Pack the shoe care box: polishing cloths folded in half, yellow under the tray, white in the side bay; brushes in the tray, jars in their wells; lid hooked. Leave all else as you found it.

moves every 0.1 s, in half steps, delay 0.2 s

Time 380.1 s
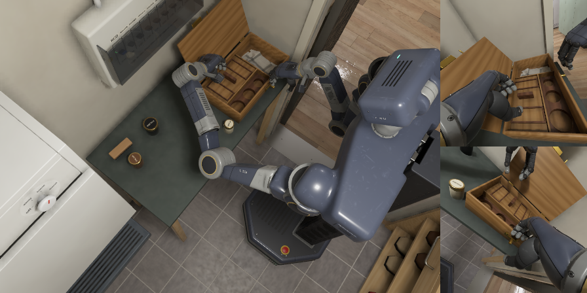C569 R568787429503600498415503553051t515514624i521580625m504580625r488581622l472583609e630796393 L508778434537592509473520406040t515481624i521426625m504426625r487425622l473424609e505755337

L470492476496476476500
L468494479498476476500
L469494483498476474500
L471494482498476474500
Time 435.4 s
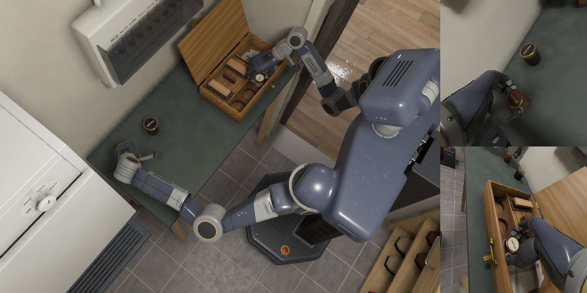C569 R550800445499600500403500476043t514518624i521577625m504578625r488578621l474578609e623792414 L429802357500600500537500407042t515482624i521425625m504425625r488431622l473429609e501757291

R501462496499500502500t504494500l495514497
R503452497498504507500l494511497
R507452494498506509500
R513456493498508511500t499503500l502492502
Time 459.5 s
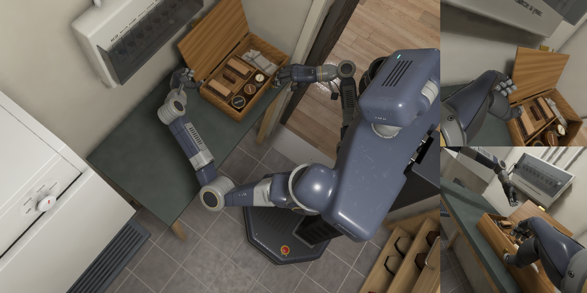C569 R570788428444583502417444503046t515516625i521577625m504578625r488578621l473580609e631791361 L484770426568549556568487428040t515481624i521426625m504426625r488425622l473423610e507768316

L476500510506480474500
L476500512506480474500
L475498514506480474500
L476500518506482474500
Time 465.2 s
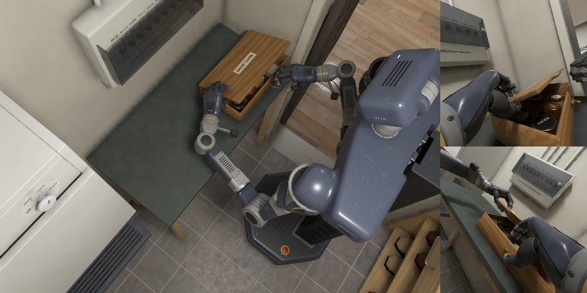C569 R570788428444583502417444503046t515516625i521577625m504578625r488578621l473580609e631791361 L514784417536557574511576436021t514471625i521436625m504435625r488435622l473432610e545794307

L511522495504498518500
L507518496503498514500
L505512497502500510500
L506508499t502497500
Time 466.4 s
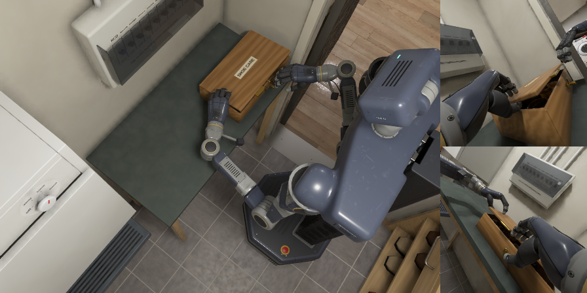C569 R570788428444583502417444503046t515516625i521577625m504578625r488578621l473580609e631791361 L516790415525558577500580440020t517470624i521436625m504435625r488435622l473432610e551795305

L495504489
L496506491t499499500
L498506490t498500500
L498506490t498502500
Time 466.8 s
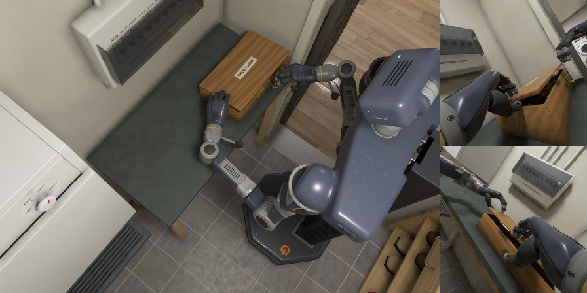C569 R570788428444583502417444503046t515516625i521577625m504578625r488578621l473580609e631791361 L515791413525558577500580440018t517468624i521436625m504435625r488435622l473432610e552795305

L498508492t497503500
L496508493t497505501
L496508491t497507501
L495508489t497509501
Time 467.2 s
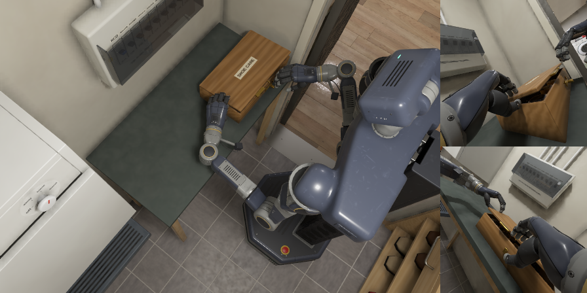C569 R570788428444583502417444503046t515516625i521577625m504578625r488578621l473580609e631791361 L514792411525558577500580440015t517465623i521436625m504435625r488435622l473432610e553795305

L497506488t497510502
L498502492t499504501
L499500494t501499500
hold
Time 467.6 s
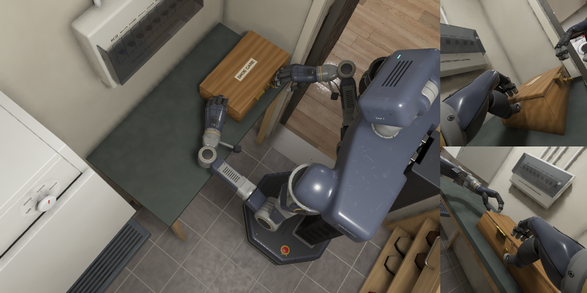C569 R570788428444583502417444503046t515516625i521577625m504578625r488578621l473580609e631791361 L513792409525558577500580440024t514474625i521436625m504435625r488435622l473432610e553796304

Lt501498500
L502502500
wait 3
R502506500499500506500t500491500i500509500m500508500r500509500l500509500 L500500492
R502512500501500512500t500483500i500517500m500517500r500517500l500513498 L498496484
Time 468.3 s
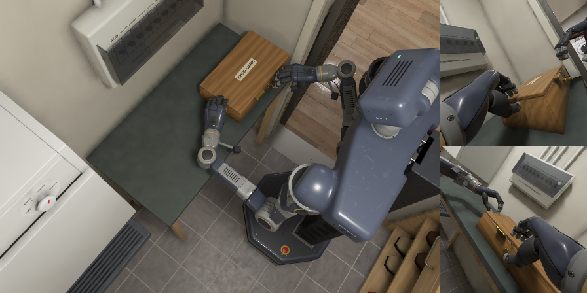C569 R570788428444583502417444503046t515516625i521577625m504578625r488578621l473580609e631791361 L513792409525558577500580440021t515471625i521436625m504435625r488435622l473432610e553796304

R502518501500500518500l500510498 L498492474
R500520502501500522500i500508500l500506498 L499490469
R501522504502502524500 L503488468500498500500
R499522506502502524500l500502499 L507486470500496500500
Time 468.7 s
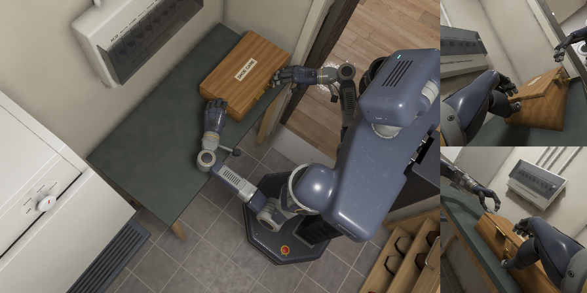C569 R570790428436577502424436503077t515501625i521593625m504593625r488594622l472593608e630790358 L513791405525558577500580440021t515471625i521436625m504435625r488435622l473432610e555796304

R498522507500500525500 L511488469500496500500
R496522507500500525500 L513488470500496500500
R493522512502500524500 L514488472500496500500
R492522516502500524500 L516486473500496500500
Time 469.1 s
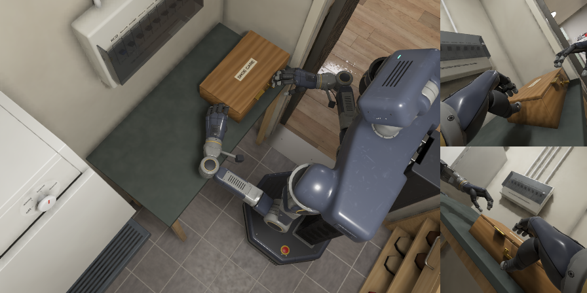C569 R569794430421561503439421503080t515499625i521594625m504594625r488595621l473595607e628789356 L514788397522558578502580440021t515471625i521436625m504435625r488435622l473432610e563796303

R489522521501502522500 L517488475
R489520521501502520500 L518490479500498500500
R491514514499500515500 L515492486500498500500
R494510510500500510500 L510496491
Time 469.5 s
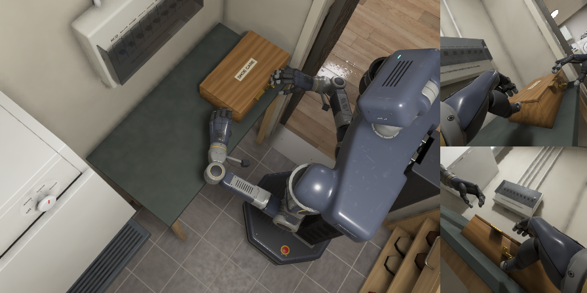C569 R566798434412547505453412502080t515499625i521594625m504594625r488595621l472596607e628791360 L518785392520558579503580440021t515471625i521436625m504435625r488435622l473432610e570796303

L507500494
R499504502500500502500 L503500495
L501500498
hold
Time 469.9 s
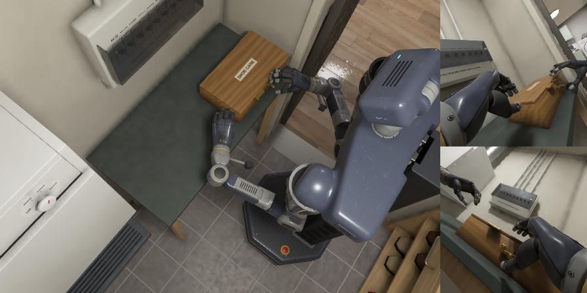C569 R565799436410542504458409502080t515499625i521594625m504594625r488595621l472596607e628792362 L519784391520558579504580440021t515471625i521436625m504435625r488435622l473432610e573796304

hold
hold
hold
L500502500
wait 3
R493502504
R486502510
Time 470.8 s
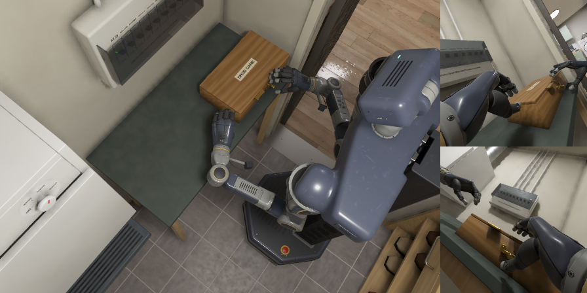C569 R565799436410542504458409502080t515499625i521594625m504594625r488595621l472596607e628792362 L519784391520558579504580440021t515471625i521436625m504435625r488435622l473432610e572796304

R482502512
R482502512
R485500508
R491498504
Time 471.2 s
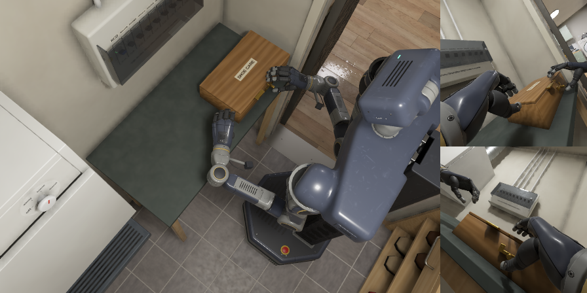C569 R561799438410542504458409502080t515499625i521594625m504594625r488595621l472596607e629793365 L519784391520558579504580440021t515471625i521436625m504435625r488435622l473432610e572796304

R497494503
R500492500
R502492501
R505492503
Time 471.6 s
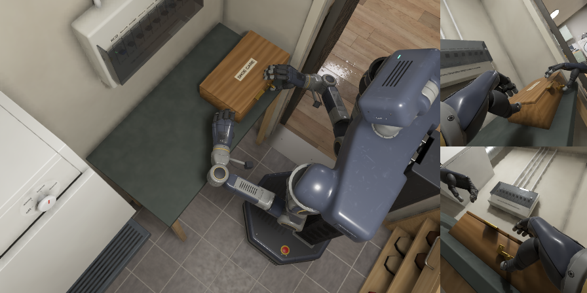C569 R560798439410542504458409502080t515499624i521594625m504594625r488595621l472596607e629793366 L519784391520558579504580440021t515471625i521436625m504435625r488435622l473432610e572796304

R505490503t500501500
R505490503
R503488503
R503486503
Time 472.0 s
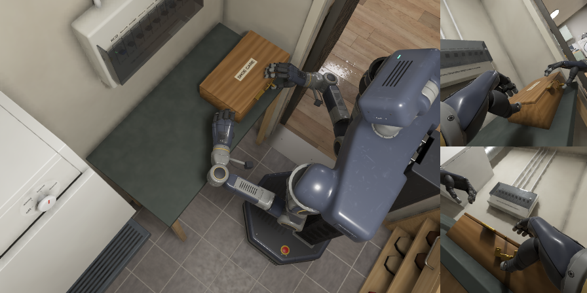C569 R561796440410542504458409502080t515499624i521594625m504594625r488595621l472596607e629793366 L519784391520558579504580440021t515471625i521436625m504435625r488435622l473432610e572796304

R502486501t499502500
R502486500
R501486498
R499486496t500501500
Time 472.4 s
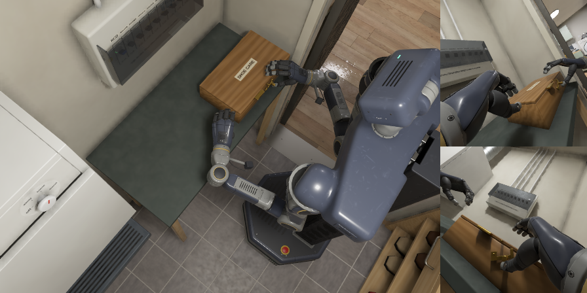C569 R561793440410543504458409502080t515499624i521594625m504594625r488595621l472596607e629793367 L519784391520558579504580440021t515471625i521436625m504435625r488435622l473432610e572796304

R497486497
R497486495
R497488495
R496488493t501501500
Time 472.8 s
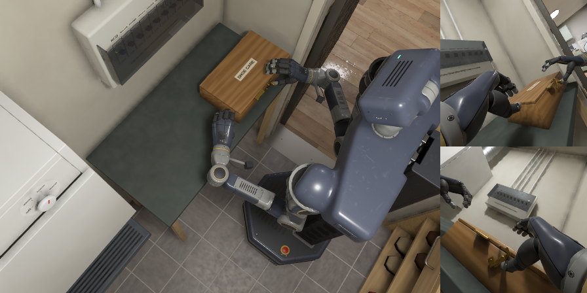C569 R560789440410543505457410502079t514500624i521594625m504594625r488595621l472596607e629793366 L519784391520558579504580440021t515471625i521436625m504435625r488435622l473432610e572796304

R496490493
R496492493
R497496495
R499498494t501500500
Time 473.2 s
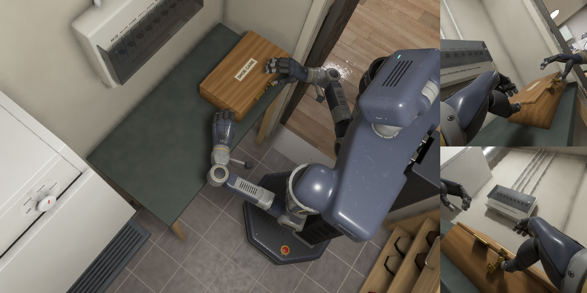C569 R560787439410543504458409502079t515500624i521594625m504594625r488595621l472596607e630793365 L519784391520558579504580440021t515471625i521436625m504435625r488435622l473432610e572796304

R499498496
Rt501500501
R500500498
hold
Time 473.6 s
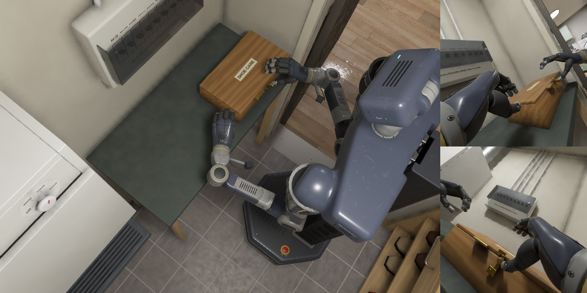C569 R559786438410543504458409502080t515499624i521594625m504594625r488595621l472596607e630793365 L519784391520558579504580440021t515471625i521436625m504435625r488435622l473432610e572796304

hold
hold
R512504499 L501500494500498500500t500508500i500491500m500492500r500492500l500492500
R526504498 L501496487500496500500t500517500i500483500m500483500r500488500l500487500
R537498491500500492500t501500499e486494485 L504492481500496500500t500523500i500477500m500479500r500482500l499479499
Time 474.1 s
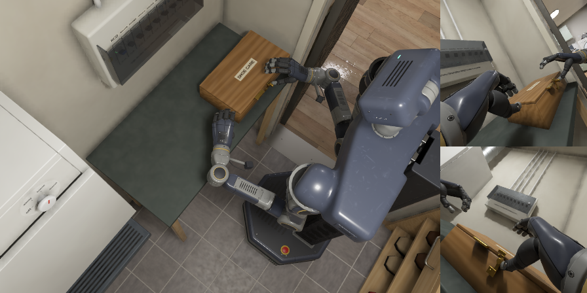C569 R559786438410543504457410502080t515499625i521594625m504594625r488595621l472596607e630792365 L519784391520558579504580440022t515471625i521435625m504435625r488435622l473432610e572796304

R543490483499500486500t500500499e485492481 L505490478500496500500m500484500r500486500l500484499
R540486480498500482500 L503488477500496500500r500488500
R536486479500502482500 L503488477500496500500
R533488482500502482500 L505488476500496500500
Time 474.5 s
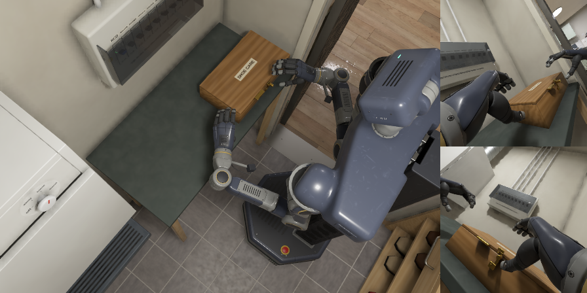C569 R567785435413549504451413503079t516500624i521594625m504594625r488595621l472596607e628791362 L519782387517558579506580440067t515494625i521412626m504412625r488415622l472409609e576795304

R527488483498500482500 L503488477500496500500
R521488487498500484500 L503490479500496500500
R518490488500502484500 L504492481500496500500
R512494491499502488500 L501494485500496500500
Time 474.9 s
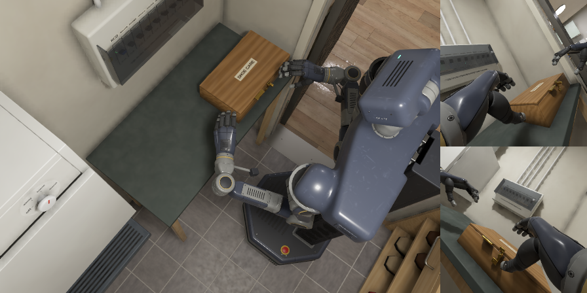C569 R574782431421562505439421504079t515500624i521594625m504594625r488595621l472596607e627790359 L520778381514558580508580440070t515496625i521411625m504411625r488410622l473410609e580795305

R507496494501500494500 L502496491
L501498496
R502500500500500498500 L501500498
hold
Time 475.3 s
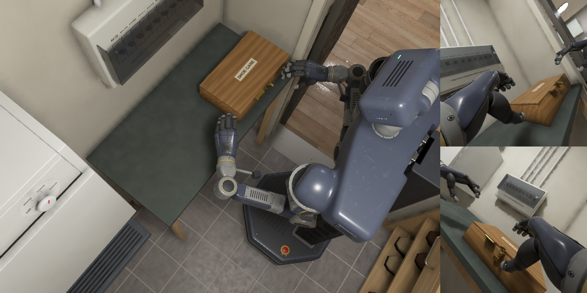C569 R576780430425566506434425504079t515500624i521594625m504594625r488595621l472596607e626790358 L520777379513558580509580441070t515496625i521411625m504411625r488410622l473410609e582794306

hold
hold
hold
hold
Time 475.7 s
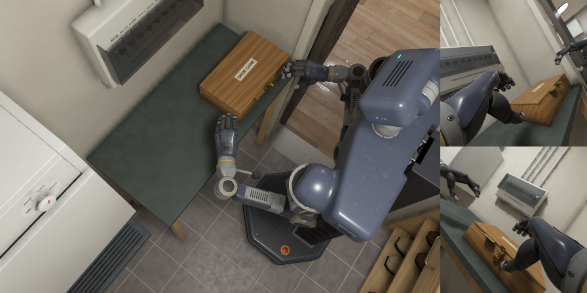C569 R577780430426567505433426505079t515500624i521594625m504594625r488595621l472596607e626790358 L520777379513558580509580441070t515496625i521411625m504411625r488410622l473410609e582794306

hold
hold
hold
hold
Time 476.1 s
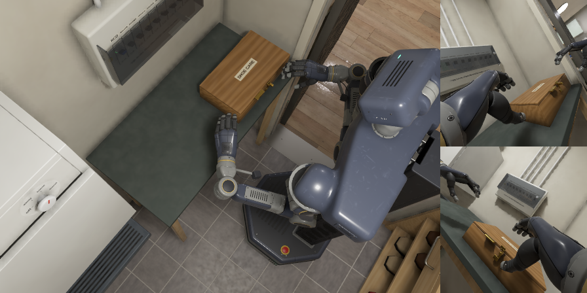C569 R576780430426567505433426505079t515500624i521594625m504594625r488595621l472596607e626790358 L520777379513558580509580441070t515496625i521411625m504411625r488410622l473410609e582794306

hold
hold
hold
hold
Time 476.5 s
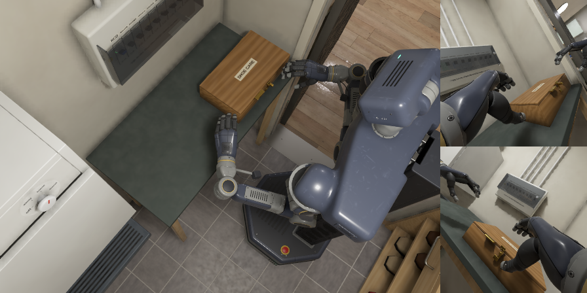C569 R576780430426567505433426505079t515500624i521594625m504594625r488595621l472596607e626790358 L520777379513558580509580441070t515496625i521411625m504411625r488410622l473410609e582794306

done
